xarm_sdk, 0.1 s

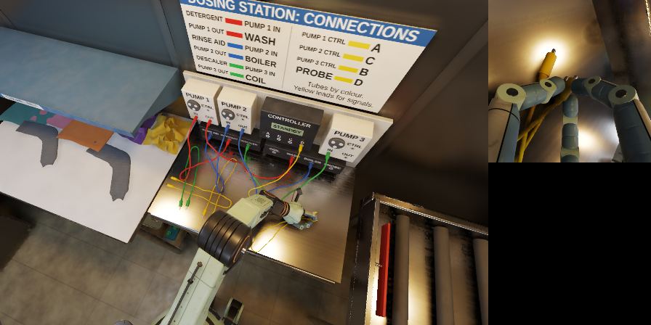R 541 -286 929, 22 -78 -58, -75 -51 41, 11, tips 0 -15 146, 9 5 144, -13 8 147. Base. Camera 199 -141 1909, 44 20 -88, 38 -93 -2
arm.set_servo_cartesian([540.5, -286.3, 929.3, 144.8, -44.6, -29.4])
arm.set_gripper_position(66)
arm.move_thumb(0.0, -14.7, 146.0)
arm.move_index(9.2, 4.9, 144.5)
arm.move_middle(-12.9, 8.3, 146.6)
base.move(0.0, 0.0, 0.0)

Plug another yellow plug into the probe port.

arm.set_servo_cartesian([540.3, -285.3, 924.7, 136.3, -50.0, -23.1])
arm.move_thumb(0.0, -15.0, 145.8)
arm.move_index(8.6, 4.9, 144.5)
arm.move_middle(-13.0, 6.7, 146.4)
